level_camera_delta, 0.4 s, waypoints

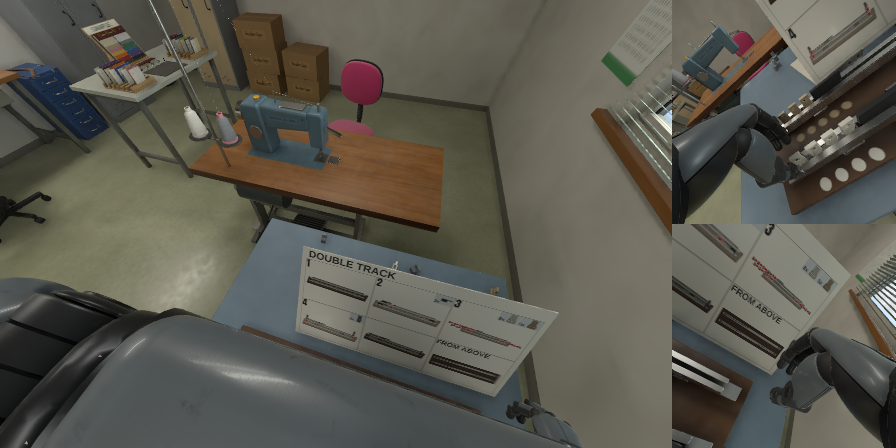R 370 616 -74, 0 100 0, 37 0 93, 29, tips 17 24 123, 26 69 125, 6 70 124, -13 40 66. L -278 697 47, 0 100 0, -30 0 -96, 29, tips 16 -24 124, 26 -70 125, 6 -70 125, -13 -40 67. Base. Camera 744, 0 81 59, 100 0 0

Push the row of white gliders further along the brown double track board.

R500500500500500500501t500500500i500500500m500500500r500500500 L507500498500500500501t500501500i500500500m500500500r500500499 B500500500
